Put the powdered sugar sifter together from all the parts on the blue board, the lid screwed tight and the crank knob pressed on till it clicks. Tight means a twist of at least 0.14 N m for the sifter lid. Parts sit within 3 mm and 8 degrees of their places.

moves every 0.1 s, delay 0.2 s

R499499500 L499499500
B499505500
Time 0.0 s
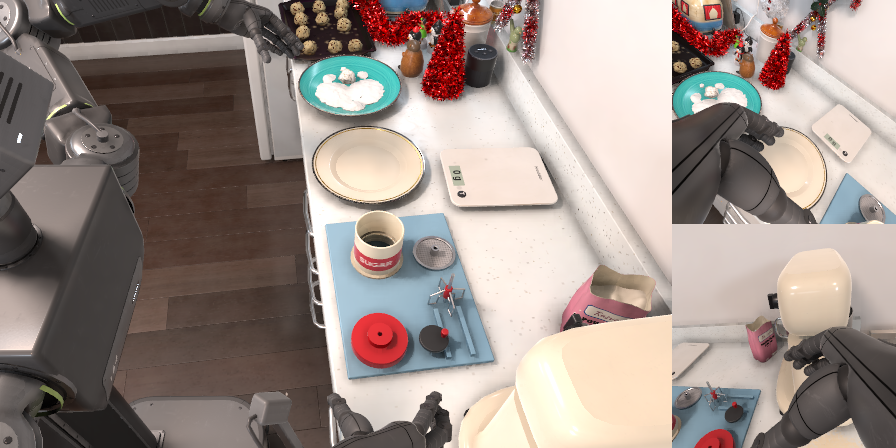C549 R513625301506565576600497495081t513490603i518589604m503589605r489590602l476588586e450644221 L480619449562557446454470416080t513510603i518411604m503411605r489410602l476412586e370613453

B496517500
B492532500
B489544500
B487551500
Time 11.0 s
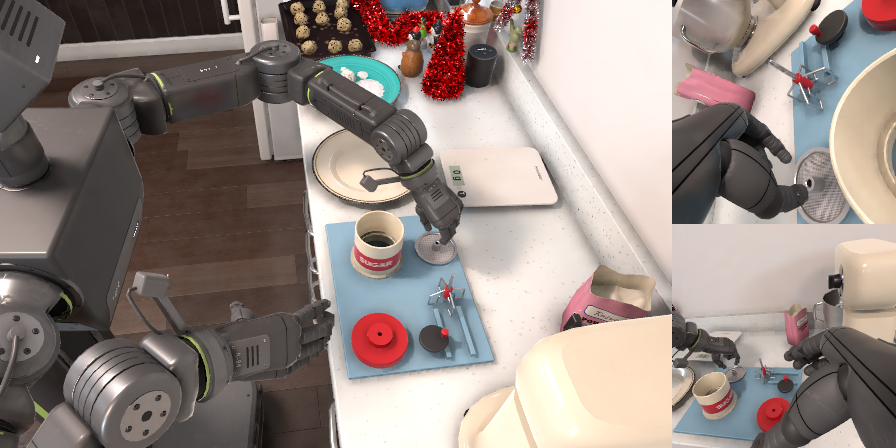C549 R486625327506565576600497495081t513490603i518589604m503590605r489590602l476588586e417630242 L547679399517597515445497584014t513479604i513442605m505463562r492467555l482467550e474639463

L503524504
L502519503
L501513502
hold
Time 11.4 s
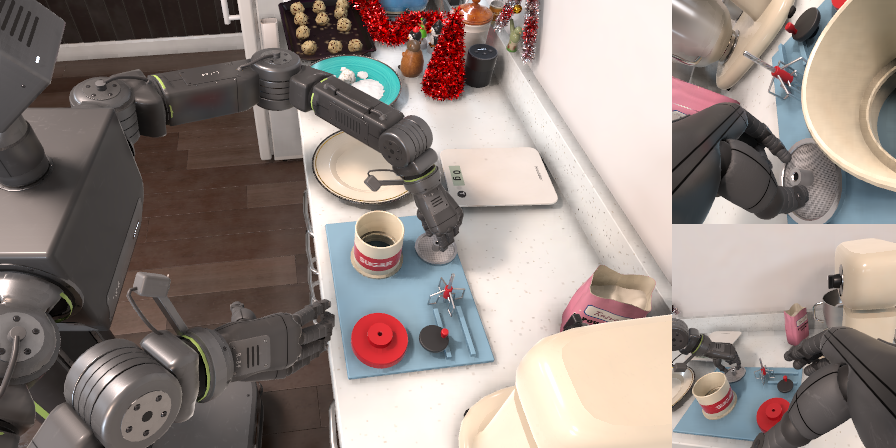C549 R486625327506565576600497495081t513490603i518589604m503590605r489590602l476588586e417630242 L549687400518597512452498588014t513480604i513442605m505463562r492467555l482467550e473643462

hold
hold
hold
L500498501t500497500i500504500
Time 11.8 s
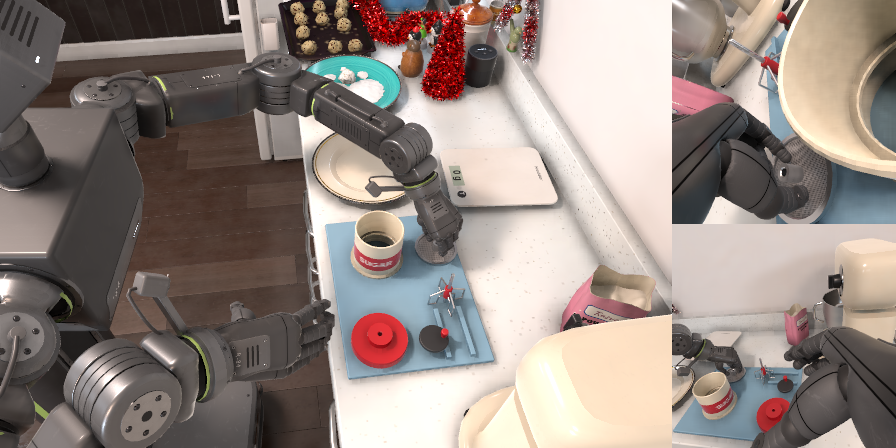C549 R486625327506565576600497495081t513490603i518589604m503590605r489590602l476588586e417630242 L549689400518597513452498588014t513480604i513442605m505463562r492467555l482467550e473644462

L500497501501500500500t500496500i500505500
Lt500496500i500505500
Lt500496500i500505500
Lt500497500i500505500
Lt500497500i501506500
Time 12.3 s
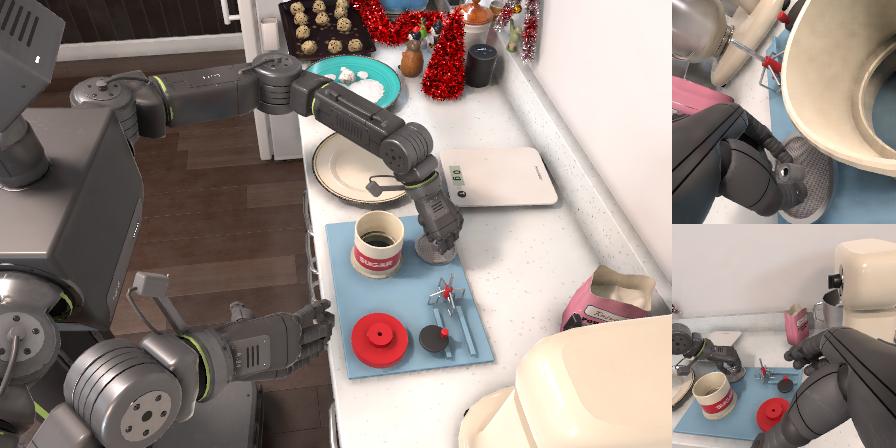C549 R486625327506565576600497495081t513490603i518589604m503590605r489590602l476588586e417630242 L549689400518597513452497588008t513476604i513447605m505463562r492467555l482467550e474644462

Lt500500501i500502499
Lt500496499i501505498m500500499r500500499
L499498501t501493498i501507498m500500497r500500498l501500498
L499496500t501491497i501507498r500500497
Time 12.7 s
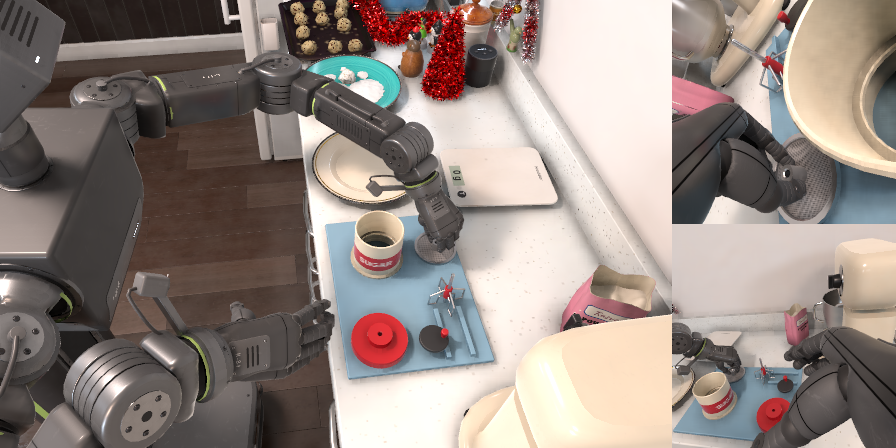C549 R486625327506565576600497495081t513490603i518589604m503590605r489590602l476588586e417630242 L549689400518597514452497588006t513475605i513450606m505463562r492467555l482467550e474644462

L499491500m500500497
L498480500500500499500m500500497r500500498l500500498
L496468500t500494499r500500498e501482503
L493454500501501497500m500500497r500500498l500500498
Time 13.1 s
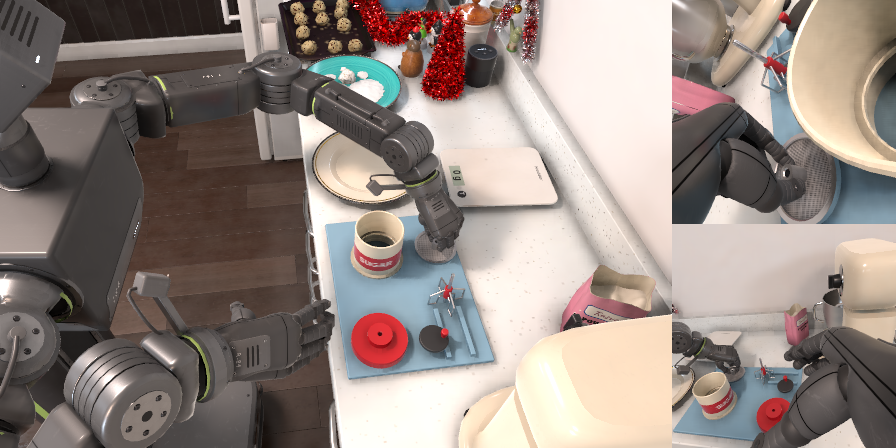C549 R486625327506565576600497495081t513490603i518589604m503590605r489590602l476588586e417630242 L549687400518597514452497588004t513473604i513451605m505463559r492467553l483467548e474643462

L489444499502502495500
L481438497504503492500t501492498r500499498l500499499
L472439495505504489500
L460447493507505485500
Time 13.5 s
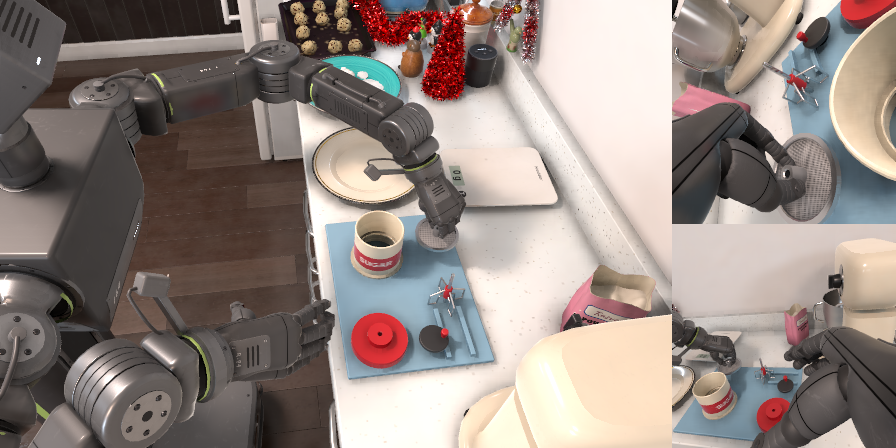C549 R486625327506565576600497495081t513490603i518589604m503590605r489590602l476588586e417631242 L547674400522596514453498588004t512474605i513451605m506463556r492467551l482467546e473635465

L450459491508507482500
L443477490509508480500
L442493490509508480500
L449508491508506483500e485503518
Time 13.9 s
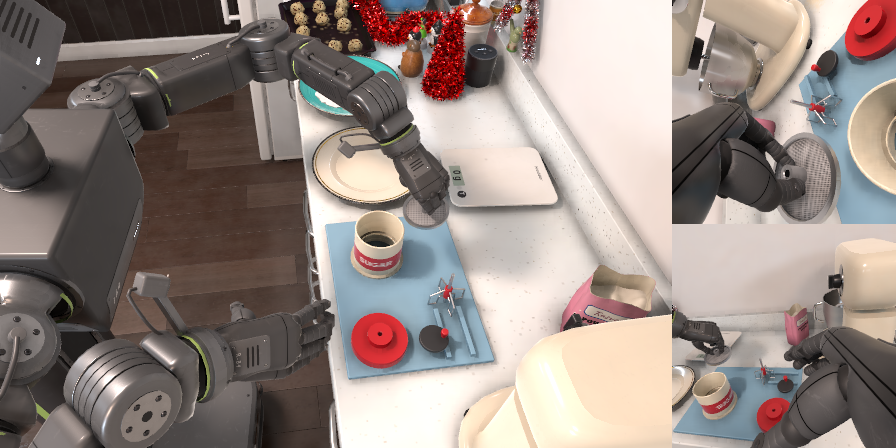C549 R486625327506565576600497495081t513490603i518589604m503590605r489590602l476588586e417631242 L536658398538590520458498591004t512474605i513451605m506463555r492466549l482466545e468629471

L459517493507505487500e490504511
L472518495504503491500e494505506
L483514497502502495500e497506503
L491508498
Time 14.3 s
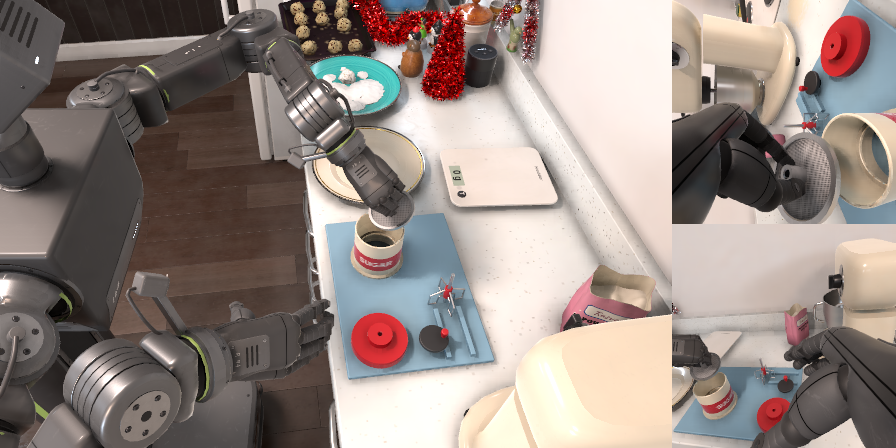C549 R486625327506565576600497495081t513490603i518589604m503590605r489590602l476588586e417631242 L522659395556579524463498593004t512474605i513451605m506463555r492466549l482466545e464630476

hold
hold
hold
hold
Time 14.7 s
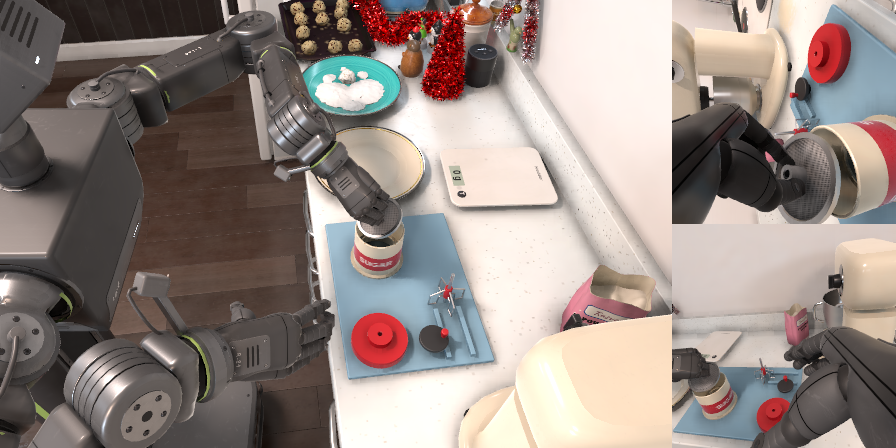C549 R486625327506565576600497495081t513490603i518589604m503590605r489590602l476588586e417631242 L519662395558577524464498593004t512474605i513451605m506463555r492466549l482466545e464631477

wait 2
L499500500
L500501500
L501502500t503493498m500500499r499499499l500499499
L501504500
L500506500
L499507500
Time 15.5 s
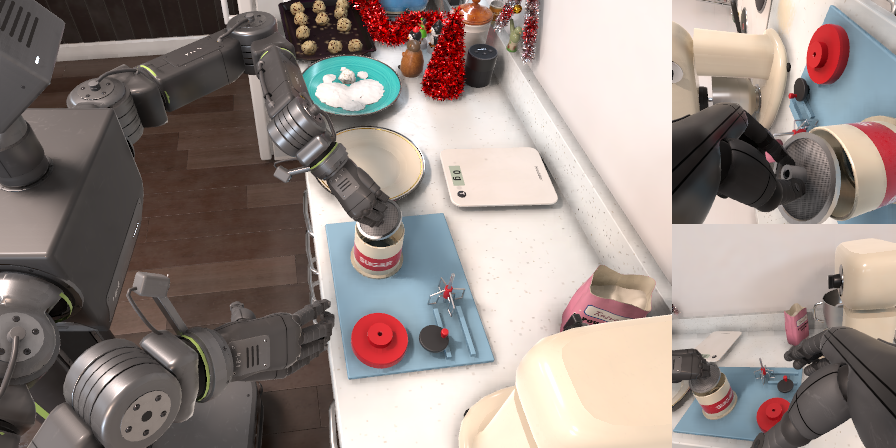C549 R486625327506565576600497495081t513490603i518589604m503590605r489590602l476588586e417631242 L519662394558578524464498593004t513474605i513451605m506463555r492465549l482466545e464632476

L499507500t500493498
L499507500
L499507501
L499507501
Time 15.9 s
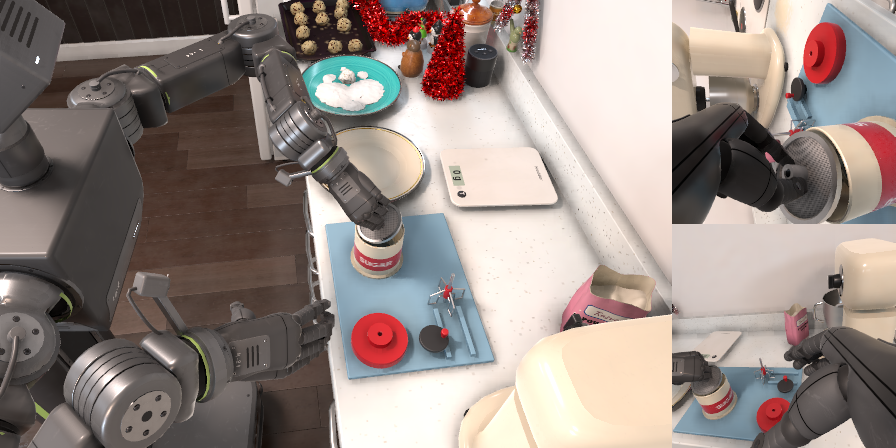C549 R486625327506565576600497495081t513490603i518589604m503590605r489590602l476588586e417631242 L520665394558578524464498593004t514474605i513451605m506463555r491465549l482465544e464633476

L499507501
L499507500
L499508500
L499508500
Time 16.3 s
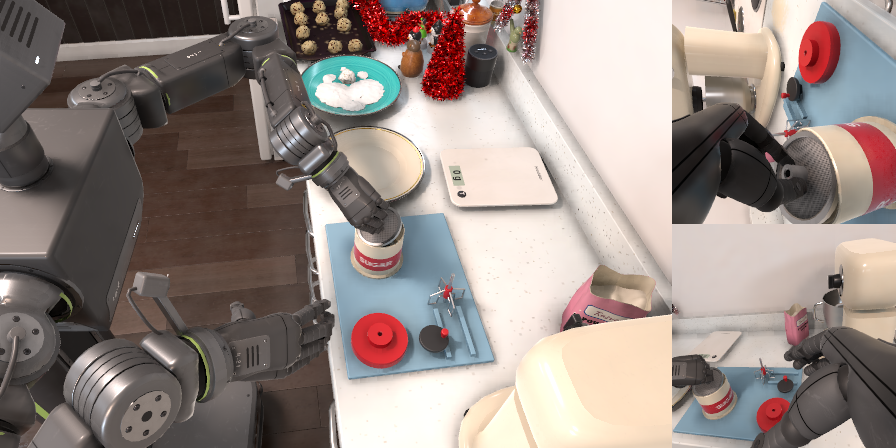C549 R486625327506565576600497495081t513490603i518589604m503590605r489590602l476588586e417631242 L520667394558578524464498593004t514474605i513451605m506463555r491465549l482465544e464634476

L499508501
L498507501
L498507501t499492498
L498507500
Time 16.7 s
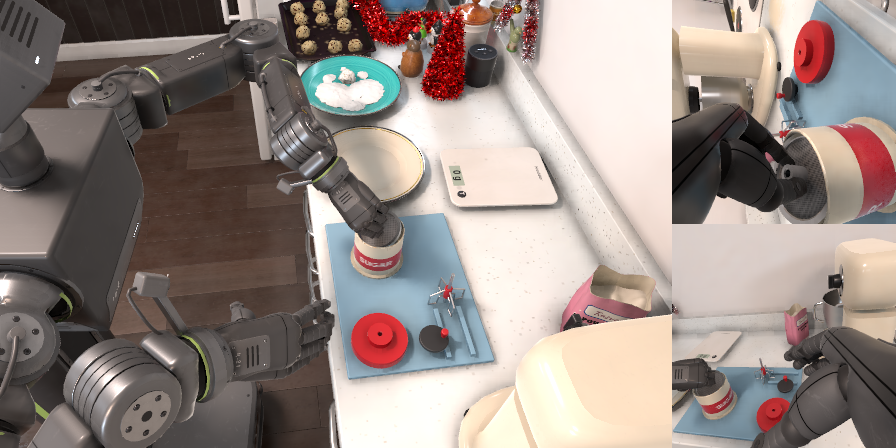C549 R486625327506565576600497495081t513490603i518589604m503590605r489590602l476588586e417631242 L520670394558578524464498593004t514474604i513451605m506463555r491465549l482465544e464636476

L499507500
L499508501500500502500
L500507501499500504500
L501507501498500507500
